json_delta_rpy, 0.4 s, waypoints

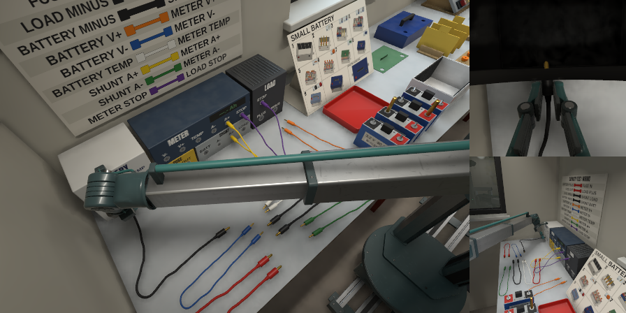R 866 -703 47, 0 -37 -93, -100 -1 0, 14. Base. Camera 788 -236 700, -33 -51 -80, -79 61 -6

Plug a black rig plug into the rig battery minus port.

{"arm": {"position": {"x": -4.6, "y": -15.9, "z": -0.3}, "rotation": {"roll": -0.2, "pitch": 0.2, "yaw": -0.4}, "grip": 0.00}}
